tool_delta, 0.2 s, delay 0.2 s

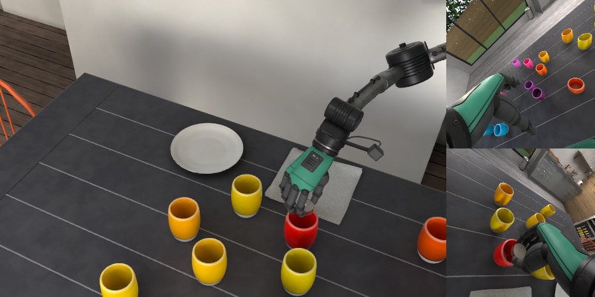R 188 964 817, 1 100 0, -73 1 -68, 32, tips 15 23 124, 21 69 126, 4 71 125, -12 64 122, -28 66 109. L 682 699 765, 0 100 0, 45 0 89, 96, tips 15 12 123, 21 -106 124, 4 -106 125, -13 -107 122, -28 -104 102. Camera 1858, 0 69 72, 100 0 0

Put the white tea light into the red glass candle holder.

R501501502500499500485t500510498i500494499m500496499l500501500 L500501500
